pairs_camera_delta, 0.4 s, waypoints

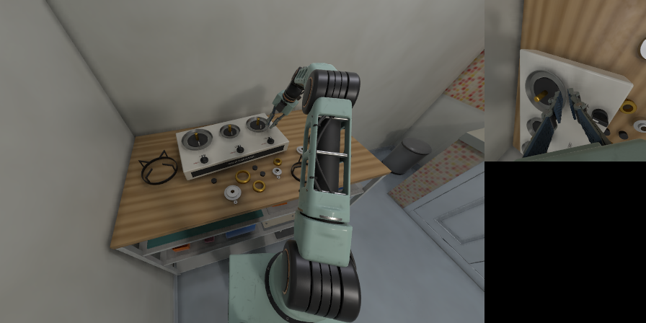R 156 -207 882, -29 44 85, 73 68 -10, 15. Camera 1513, 0 -66 -75

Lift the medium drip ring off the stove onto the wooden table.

position x=-8 y=+13 z=+24 rotation rx=+0.1 ry=+0.0 rz=+0.0
